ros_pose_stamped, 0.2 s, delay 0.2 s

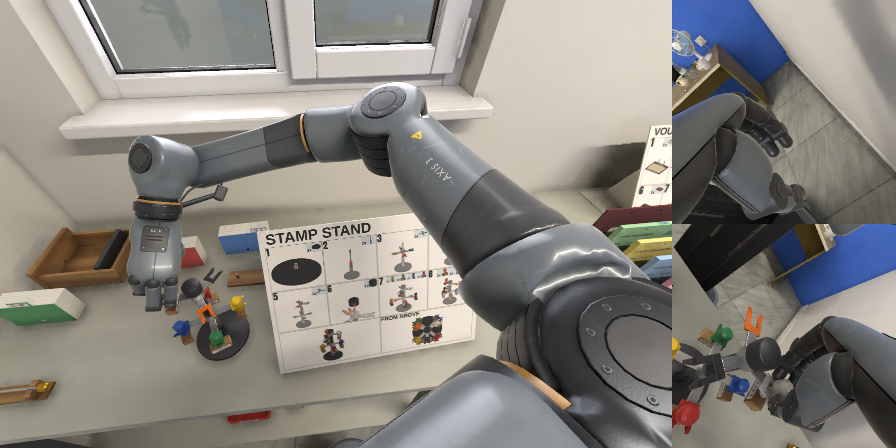R 486 90 191, 10 35 -93, -96 27 -1, 12, tips 16 33 123, 25 62 124, 6 61 124, -14 43 57. L 378 445 262, 0 0 -100, 91 -42 0, 42, tips 16 -18 123, 26 -76 124, 6 -76 124, -13 -40 67. Base. Camera 120 -40 619, 61 -35 -72, -49 -87 0
right_pose: {position: {x: 0.4863, y: 0.0896, z: 0.1906}, orientation: {x: -0.596, y: 0.782, z: 0.109, w: 0.147}}
right_gripper: {position: 0.0123}
right_thumb: {thumb_x: 0.0164, thumb_y: 0.0328, thumb_z: 0.1229}
right_index: {index_x: 0.0249, index_y: 0.0623, index_z: 0.1243}
right_middle: {middle_x: 0.0056, middle_y: 0.0608, middle_z: 0.1239}
right_ring: {ring_x: -0.0135, ring_y: 0.0426, ring_z: 0.0568}
left_pose: {position: {x: 0.3781, y: 0.4455, z: 0.2622}, orientation: {x: -0.843, y: -0.539, z: -0.001, w: 0.001}}
left_gripper: {position: 0.0418}
left_thumb: {thumb_x: 0.0161, thumb_y: -0.0177, thumb_z: 0.1232}
left_index: {index_x: 0.0262, index_y: -0.0757, index_z: 0.1242}
left_middle: {middle_x: 0.0056, middle_y: -0.0763, middle_z: 0.1241}
left_ring: {ring_x: -0.0131, ring_y: -0.0404, ring_z: 0.0666}
base: {forward: 0.0000, left: 0.0000, turn_left: 0.000}

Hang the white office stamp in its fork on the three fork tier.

right_pose: {position: {x: 0.4850, y: 0.0874, z: 0.1894}, orientation: {x: -0.596, y: 0.782, z: 0.109, w: 0.147}}
right_gripper: {position: 0.0000}
right_thumb: {thumb_x: 0.0177, thumb_y: 0.0406, thumb_z: 0.1206}
right_index: {index_x: 0.0249, index_y: 0.0563, index_z: 0.1225}
right_middle: {middle_x: 0.0056, middle_y: 0.0600, middle_z: 0.1239}
right_ring: {ring_x: -0.0134, ring_y: 0.0426, ring_z: 0.0567}
left_pose: {position: {x: 0.3781, y: 0.4454, z: 0.2622}, orientation: {x: -0.843, y: -0.539, z: -0.001, w: 0.001}}
left_gripper: {position: 0.0416}
left_thumb: {thumb_x: 0.0163, thumb_y: -0.0177, thumb_z: 0.1232}
left_index: {index_x: 0.0262, index_y: -0.0766, index_z: 0.1242}
left_ring: {ring_x: -0.0132, ring_y: -0.0404, ring_z: 0.0667}
